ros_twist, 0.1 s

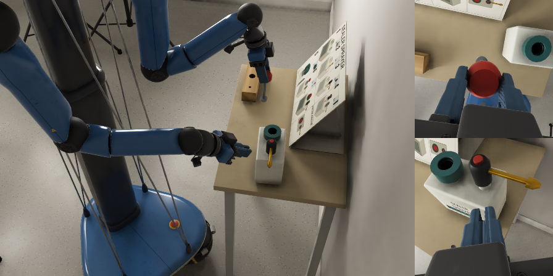R 384 257 188, 25 75 -61, 95 -31 0, 5. L 261 463 296, 19 15 -97, 60 -80 -1, 40. Base. Camera 1025 -421 1326, -51 42 -76, 67 74 -4

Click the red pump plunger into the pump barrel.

right_twist: {linear: {x: 0.000, y: 0.000, z: 0.000}, angular: {x: 0.00, y: 0.00, z: 0.00}}
right_gripper: {position: 0.007}
left_twist: {linear: {x: 0.096, y: -0.154, z: 0.034}, angular: {x: -0.03, y: 0.01, z: -0.21}}
left_gripper: {position: 0.030}
cmd_vel: {linear: {x: 0.000, y: 0.000}, angular: {z: 0.00}}
